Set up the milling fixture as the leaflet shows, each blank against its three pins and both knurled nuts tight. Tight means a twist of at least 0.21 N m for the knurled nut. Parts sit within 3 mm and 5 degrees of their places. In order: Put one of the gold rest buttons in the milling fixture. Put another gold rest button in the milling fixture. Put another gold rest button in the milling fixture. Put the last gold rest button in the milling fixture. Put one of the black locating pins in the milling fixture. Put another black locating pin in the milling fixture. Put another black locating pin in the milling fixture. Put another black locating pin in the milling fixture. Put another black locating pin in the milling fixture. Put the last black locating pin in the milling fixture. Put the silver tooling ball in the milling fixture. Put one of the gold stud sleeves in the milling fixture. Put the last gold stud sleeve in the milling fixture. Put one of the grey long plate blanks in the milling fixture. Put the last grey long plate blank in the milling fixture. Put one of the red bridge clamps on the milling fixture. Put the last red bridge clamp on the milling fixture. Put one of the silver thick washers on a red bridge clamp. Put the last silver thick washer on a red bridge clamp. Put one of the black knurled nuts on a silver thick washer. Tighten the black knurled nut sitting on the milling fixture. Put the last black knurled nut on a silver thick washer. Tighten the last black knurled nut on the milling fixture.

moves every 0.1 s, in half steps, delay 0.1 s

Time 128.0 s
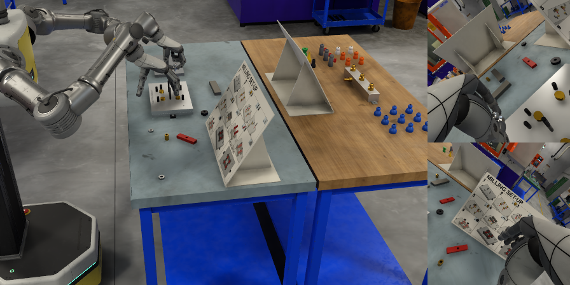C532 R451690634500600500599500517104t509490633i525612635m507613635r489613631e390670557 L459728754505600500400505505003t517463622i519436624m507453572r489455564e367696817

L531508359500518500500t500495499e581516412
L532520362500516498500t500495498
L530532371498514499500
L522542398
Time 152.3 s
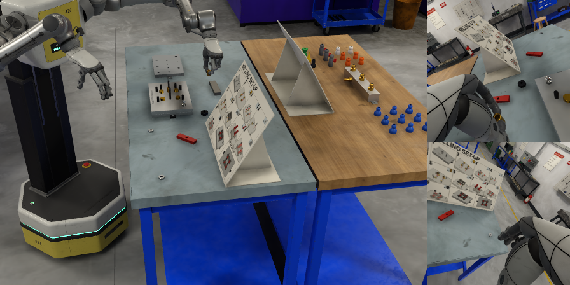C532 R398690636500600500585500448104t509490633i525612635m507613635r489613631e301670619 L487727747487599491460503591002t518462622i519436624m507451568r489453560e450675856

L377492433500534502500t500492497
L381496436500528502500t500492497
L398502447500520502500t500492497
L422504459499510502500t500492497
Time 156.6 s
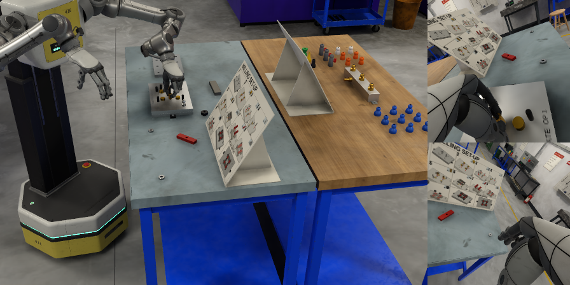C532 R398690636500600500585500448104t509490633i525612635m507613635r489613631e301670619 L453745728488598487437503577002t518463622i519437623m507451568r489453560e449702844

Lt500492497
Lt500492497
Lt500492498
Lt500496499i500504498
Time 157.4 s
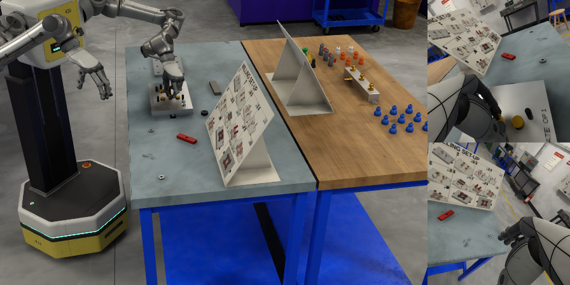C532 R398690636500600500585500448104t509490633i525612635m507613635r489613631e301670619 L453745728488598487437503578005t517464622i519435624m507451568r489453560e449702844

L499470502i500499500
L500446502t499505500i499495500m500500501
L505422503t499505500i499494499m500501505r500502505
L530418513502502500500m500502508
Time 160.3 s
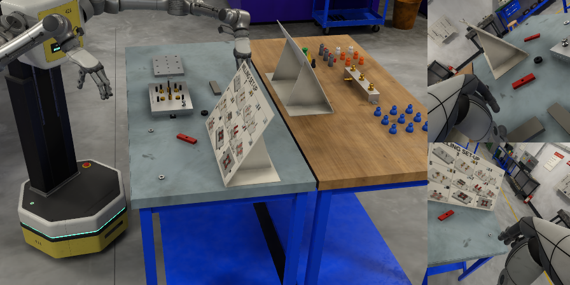C532 R398690636500600500585500448104t509490633i525612635m507613635r489613631e301670619 L528730757500600496485504599016t516472624i517425627m506454582r489457571e457680838

Lt494533510i503467509m499461550
Lt495530504i505475503m500439540
Lm501449518
Li505494499m502471503
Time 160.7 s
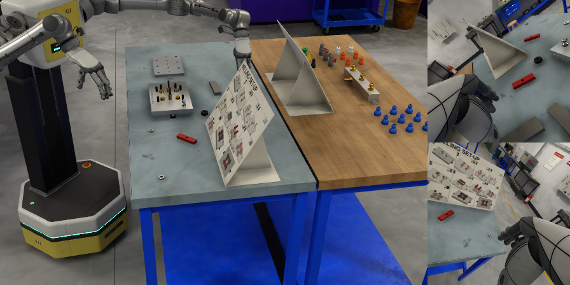C532 R398690636500600500585500448104t509490633i525612635m507613635r489613631e301670619 L528730757500600496485504599096t509506634i522391636m506397636r489457571e457680838

Lt499504499m501490500
hold
L498504500t501495500i501501500m500505500
L498518500t501491501i501505500m500509500
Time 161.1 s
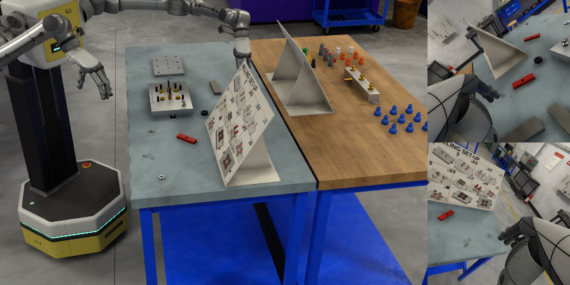C532 R398690636500600500585500448104t509490633i525612635m507613635r489613631e301670619 L528731757500600496485504599102t509508633i525390636m507389635r489457571e457680837

L497528503t502489501i501508500m500512500
L497532503t502489500i500505499m500511500e500512492
L496530501t502490500i500503498m500511500
L498526500t502490500i500504499m500511500
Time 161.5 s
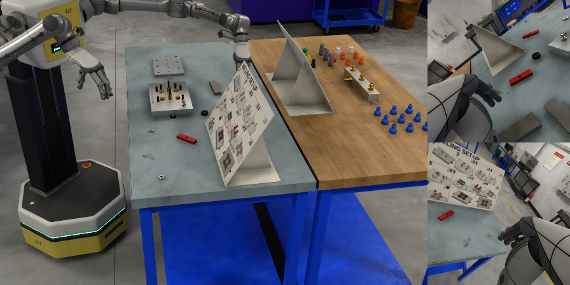C532 R398690636500600500585500448104t509490633i525612635m507613635r489613631e301670619 L527737757500600496485504599076t511494634i525400636m507404635r489457571e456682837

L499522502t502491500i500507499m500511500
L499518502t502490500i500509500m500511500
L496516501t501492500i500510500m500505500
L496516501t500498500i500510500m500504500
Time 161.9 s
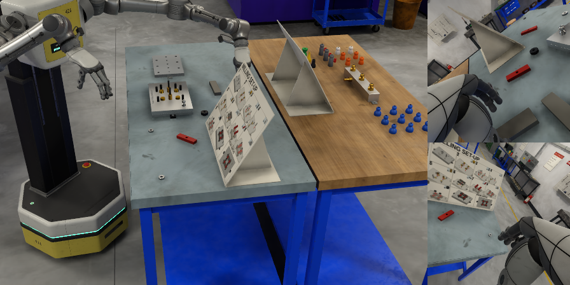C532 R398690636500600500585500448104t509490633i525612635m507613635r489613631e301670619 L528742757500600496485504599053t513482634i525410636m507416635r489457571e456685837

L496512501t500498500i500505500
L498504500i500505500
Li500501500m500502500
Lt500493499i500504499m500504499r500500498
Lt500501500i500501500m500500499r501500500
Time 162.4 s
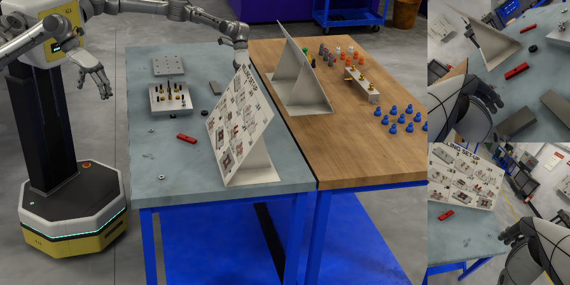C532 R398690636500600500585500448104t509490633i525612635m507613635r489613631e301670619 L527744757500600496485504599046t513481634i525417635m507419635r489457571e456686836

Lt500501500i500501500m500499500r500500501
Lr500500501
L497496503
hold
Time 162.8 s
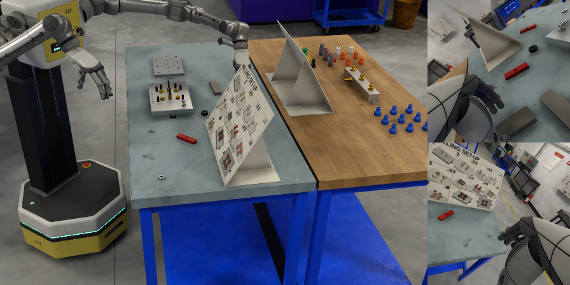C532 R398690636500600500585500448104t509490633i525612635m507613635r489613631e301670619 L527744757500600496485504599046t514480634i525418635m507419635r489457571e456686837

hold
hold
L500510500
L500522500
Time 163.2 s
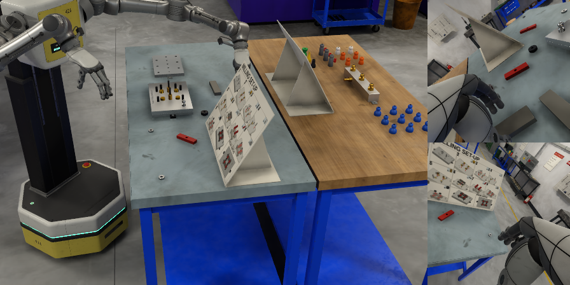C532 R398690636500600500585500448104t509490633i525612635m507613635r489613631e301670619 L527744758500600496485504599046t514480634i525418635m507419635r489457571e456686836

L500528500
L498528500
L496522501
L497514503
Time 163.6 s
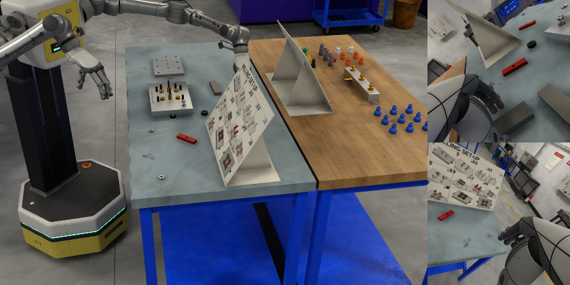C532 R398690636500600500585500448104t509490633i525612635m507613635r489613631e301670618 L528750757500600496485504599046t514480634i525418635m507419635r489457571e456689835

L499506502
hold
L498500500
hold
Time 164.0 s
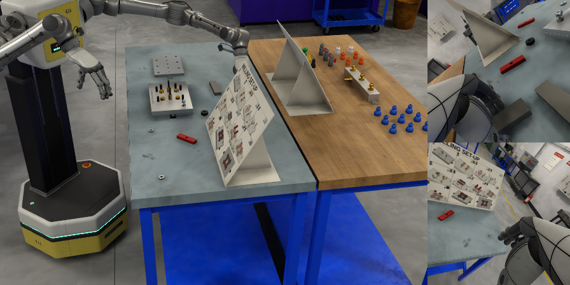C532 R398690636500600500585500448104t509490633i525612635m507613635r489613631e301670619 L528751757500600497485503599046t513480634i525418635m507419635r489457571e456690835

Lt500498500i500501500m500502500
Lt501495500i500505500m500505500
hold
Li500505500m500505500
Lt501496500i500505500m500505500
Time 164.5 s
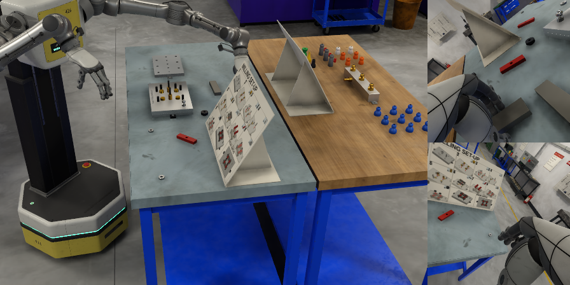C532 R398690636500600500585500448104t509490633i525612635m507613635r489613631e301670619 L528751758500600497485503599038t514477634i525423635m507424635r489457571e456690835

Lm500505500
Lt501496500i500505500m500505500
Lt501496500i500505500m500501500
Lt501495500i500505500m500499500
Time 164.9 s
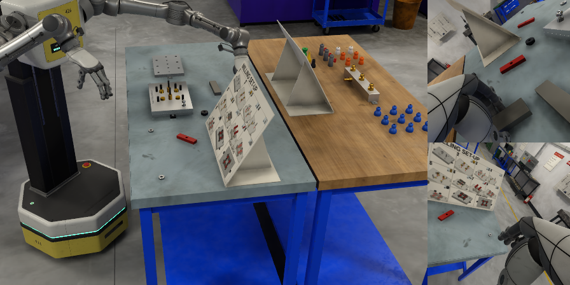C532 R398690636500600500585500448104t509490633i525612635m507613635r489613631e301670618 L528751757500600497485503599030t514475634i526428636m507428636r489457571e456690834

Lt501495500i500499500m500499500
Lt501495500
Lt500493499i499505499m500504499
Lt502480494i499513497m500511496r500500497
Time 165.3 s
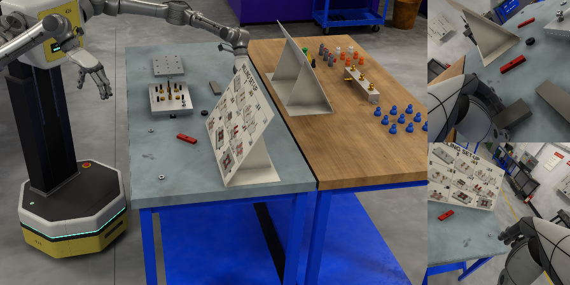C532 R398690636500600500585500448104t509490633i525612635m507613635r489613631e301670619 L528751758500600497485503599028t515472634i526428636m507427636r489457571e456690835

Lt503468488i498519494m499517493
Lt504465486i497519494m499517493r500500497
Lt504464486i497520493m499517493r500500497
Lt504465486r500500497
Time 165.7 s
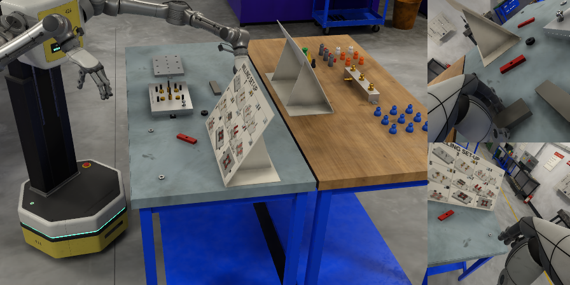C532 R398690636500600500585500448104t509490633i525612635m507613635r489613631e301670619 L528751758500600497485503599024t515470634i525430636m506430635r489457568e456690835

Lt504465486r500500497
L498496500t504465486r500499497
L496482501t504465486r500499497
L494460499t504465485r500499497
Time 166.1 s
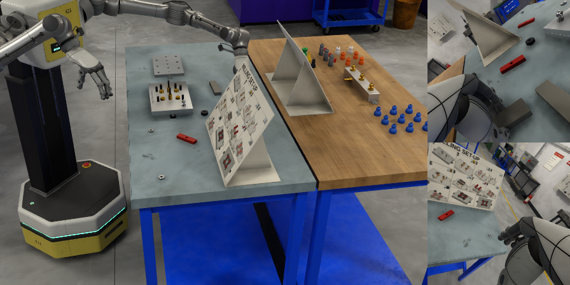C532 R398690636500600500585500448104t509490633i525612635m507613635r489613631e301670619 L528751757500600497485503599024t515470634i526430636m507430635r489456563e456690835

L476434494500492498500t504465485e501464529
L454418489500482498500t504465485r500499498
L425422481501464498500t504465486
L401434473500448500500t504465486r500498499e481470566
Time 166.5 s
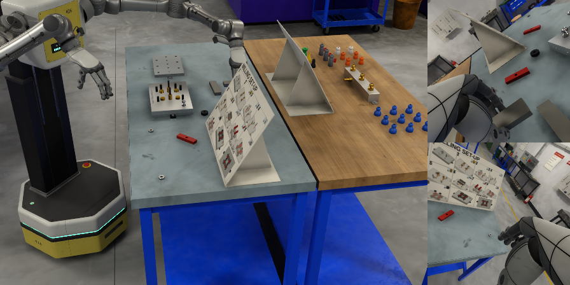C532 R398690637500600500585500448104t509490633i525612635m507613635r489613631e301670618 L520737755502600498471503596024t515470634i526430636m507430635r489455561e454681846

L385450468499438502500t504465486e481498550
L387462466498432500500t504465486e488514526
L389470465498426500500t504465486
L384476465498420500500t504465486
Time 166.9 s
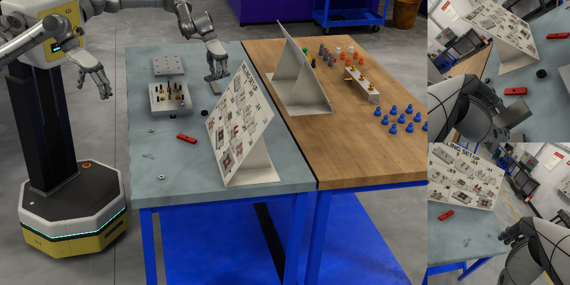C532 R398690636500600500585500448104t509490633i525612635m507613635r489613631e301670618 L496729749503600498430503571024t515470634i526430636m507430635r489453560e451682853

L380480464498416500500t503465486
L375484461500416500500t503465486
L373486459500420502500t503465486e530528361
L368492458503426503500t503465486e530490346
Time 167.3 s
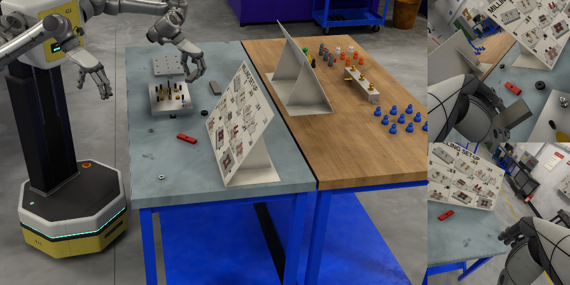C532 R398690636500600500585500448104t509490633i525612635m507613635r489613631e301670618 L471726741504600497402504519024t515470634i526430636m507430635r489453560e455690835

L373496461504438501500t503465486e529434351
L391498467504458501500t503465486e520404372
L419504479504476501500t503465486e510408405
L448514490505488503500t503465486e503434437
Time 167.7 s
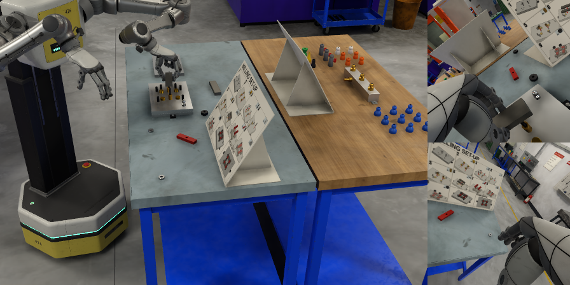C532 R398690636500600500585500448104t509490633i525612635m507613635r489613631e301670619 L448727734505600499401505486024t515470634i526430636m507430635r489453560e460675810

Re502504500 L473518498t503465486e500466467
L492510500t503465486e499486486
Lt503465486e501492494
Lt503465486
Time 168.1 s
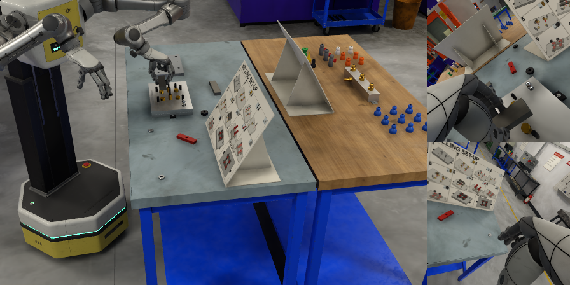C532 R398690636500600500585500448104t509490633i525612635m507613635r489613631e301670619 L445730733504600500401504484024t515470634i526430636m507430635r489453560e460671806

Lt503465486
Lt503465486
Lt503465486
Lt503465486
L499498504t503465486
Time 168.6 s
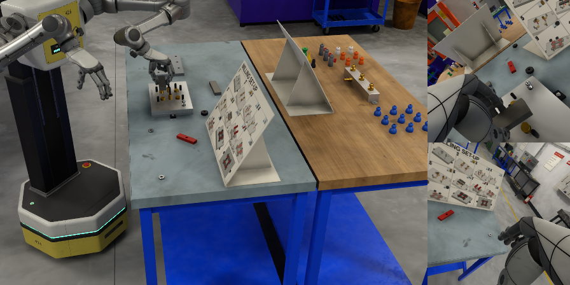C532 R398690636500600500585500448104t509490633i525612635m507613635r489613631e301671619 L445730733504600501401504484024t515470634i526431636m507430635r489453560e460671806

L499498506t503465486
Lt503465486
Lt503465486
Lt503465486
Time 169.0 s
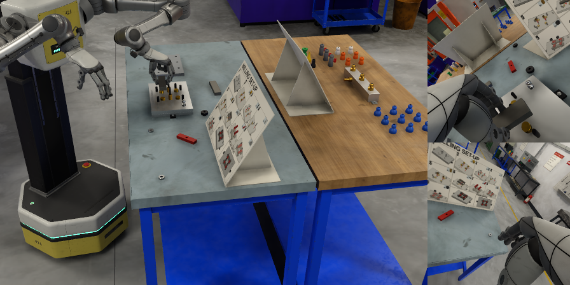C532 R398690636500600500585500448104t509490633i525612635m507613635r489613631e301671619 L445730733504600501401504484024t515470634i526431636m507430635r489453560e460671806

Lt503465486i497520493
L499502502t503465486
L499510504500502500500t503465486e500492500
L499526504t503465486i496520493e501488494
L499536504t503465486e500488492
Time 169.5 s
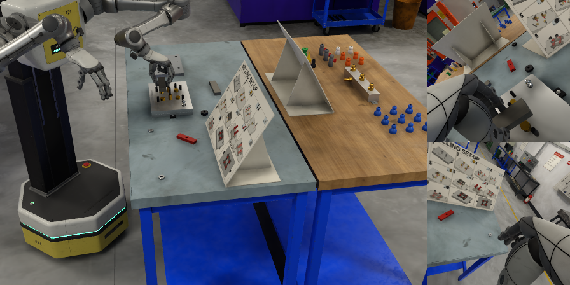C532 R398690636500600500585500448104t509490633i525612635m507613635r489613631e301671618 L445733734504600501401504485024t515470634i527431636m507430635r489453560e460670806

L499538504t503465486e502496489
L499528502t503465486e502496489
L499518502t503465486e501498494
L499510502t503465486e497498497
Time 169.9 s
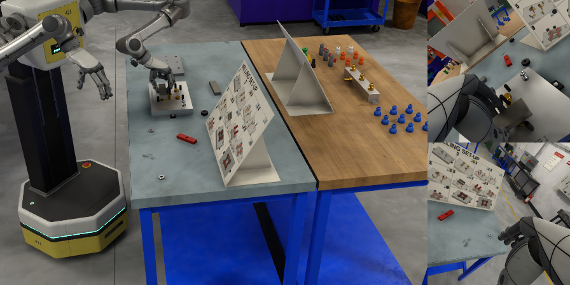C532 R398690636500600500585500448104t509490633i525612635m507613635r489613631e301671619 L445740734504600501401504485024t515470634i526430636m507430635r489453560e460669804

L497504505t503465486
L494498508t503465486
L492496508t503465486
L492496508t503465486
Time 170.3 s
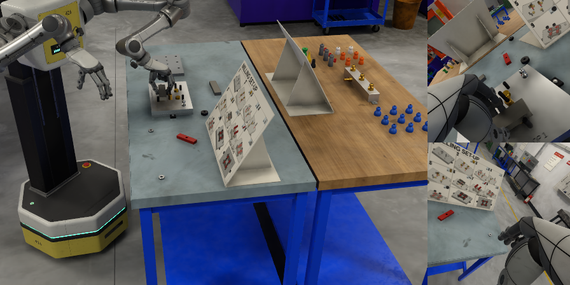C532 R398690636500600500585500448104t509490633i525612635m507613635r489613631e301671618 L444741734504600501401504485024t515470634i526430636m507430635r489453560e460670804

Lt503465486
Lt503465486i497521492
Lt503465486
Lt503465486
L497500503t502470490i497518494m500514494
Lt501487497i499508498m500506498
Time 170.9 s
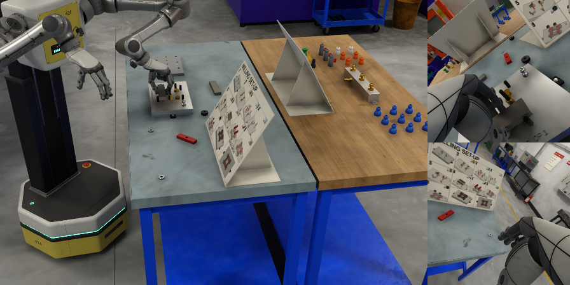C532 R398690636500600500585500448104t509490633i525612635m507613635r489613631e301671618 L444742735504600501401504485024t515470634i526430636m507430635r489453560e460670804

Lt500501500i500499500m499500500
Lm499500500
Lm500499500
Lt500501500i500500499
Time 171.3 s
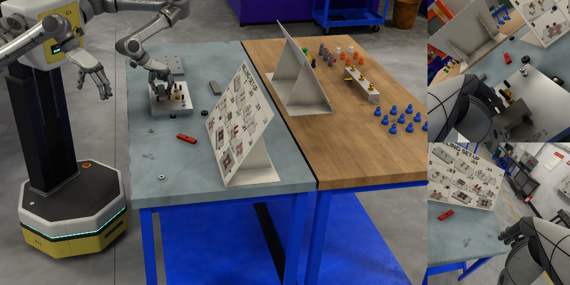C532 R398690636500600500585500448104t509490633i525612635m507613635r489613631e301671618 L444742735504600501401504485028t515472634i526428636m506427636r489453560e460670804

Lt500502500i500499500m500498500
Lt499506500i500494500m500495500r500501502
Lt499506500i499492500m500492500r500502505
Lt499504500i500494499m500495499r500501506
Lt500501500i500499500m500499500r500501506
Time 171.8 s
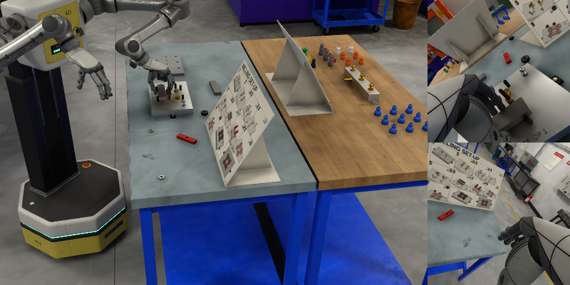C532 R398690636500600500585500448104t509490633i525612635m507613635r489613631e301671618 L444742735504600501401504485040t514477634i526421636m506421636r489455564e460670804

Li500501500r500501505
Lr500502504
Lr500501503
L499496502
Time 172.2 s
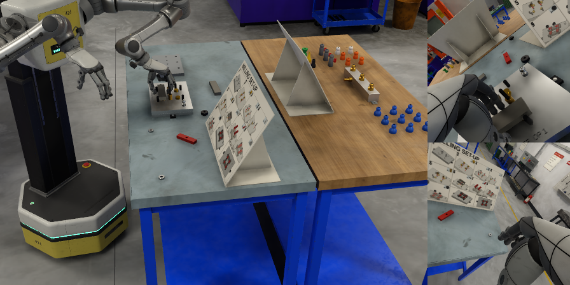C532 R398690636500600500585500448104t509490633i525612635m507613635r489613631e301671618 L444742735503600501401504485040t514478634i526421636m506421636r489456570e460670804

L499482502
L501466504e500462502
L513448511e499430513
L529438520e498430533
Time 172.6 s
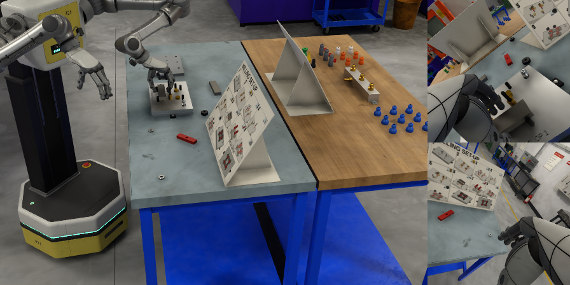C532 R398690636500600500585500448104t509490633i525612635m507613635r489613631e301671619 L444737735504600501401504485040t514478634i526421636m506421636r489456571e460662805

L562442536500498500500e498448568
L593458553e497466596
L612474563500496500500e492476601
L615488567e488488596
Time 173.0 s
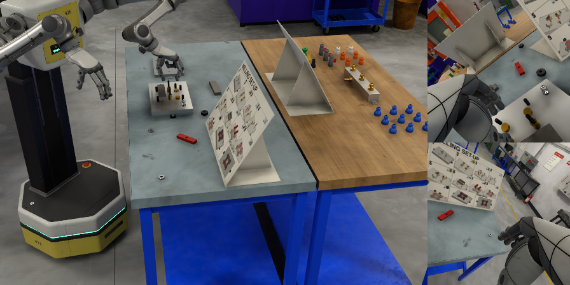C532 R398690636500600500585500448104t509490633i525612635m507613635r489613631e301671618 L459727743503600501401503484040t514478634i526421636m506421636r489456571e458653823

L617500564500496498500e488502585
L617510564500496498500e489518573
L612524563500496498500e490524560
L607536560500496498500e492524543
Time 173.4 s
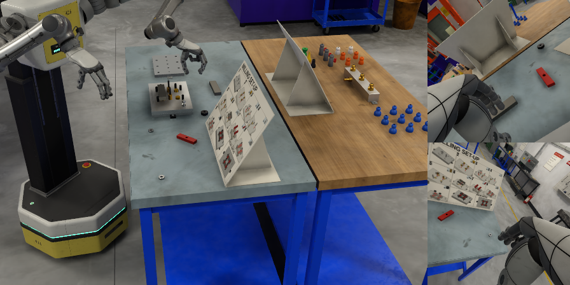C532 R398690636500600500585500448104t509490633i525612635m507613635r489613631e301671618 L484728756503600501402503481040t514478634i526421636m506421636r489456571e456655839

L588550548
L562558534
L531558519500498498500
L510548508
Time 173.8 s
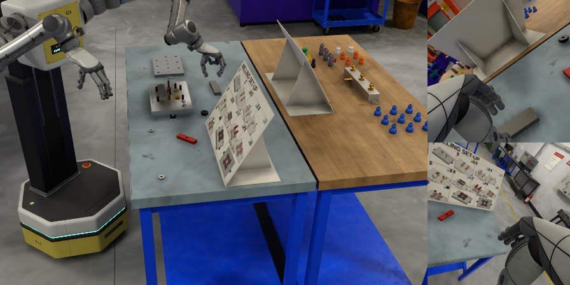C532 R398690636500600500585500448104t509490633i525612635m507613635r489613631e301671618 L500738765503600501402503479040t514477634i526421636m506421636r489456571e455661843

L498530500
L496512501
hold
hold
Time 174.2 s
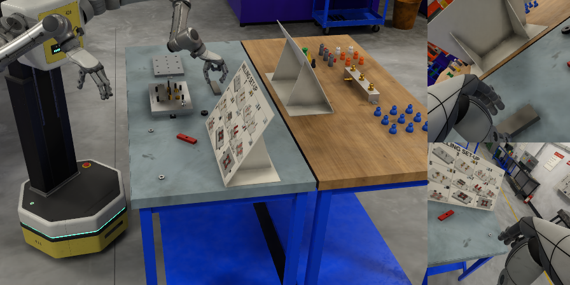C532 R398690636500600500585500448104t509490633i525612635m507613635r489613631e301671618 L501744765503600501402504479040t514477634i526421636m506421636r489456571e456664842

hold
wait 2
L500498498
hold
hold
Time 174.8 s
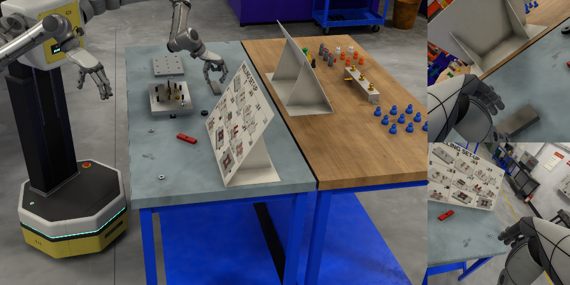C532 R398690636500600500585500448104t509490633i525612635m507613635r489613631e301671618 L501744765503600501402504479040t514477634i526421636m506421636r489456571e456664842

L498498500
hold
L498502500t500502500i500498500m500497500
L499514502t500503500i500497500
L497524505
L497528503498500499500i500499500
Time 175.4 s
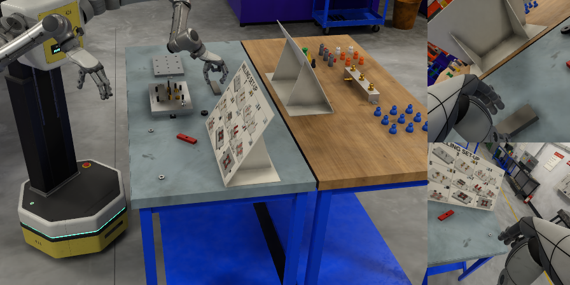C532 R398690636500600500585500448104t509490633i525612635m507613635r489613631e301671618 L501746765503600501402504479044t514479634i526419636m506419636r489456571e456665842

L499526502e502514493
L499520502e502508493
L499512502
L498504500
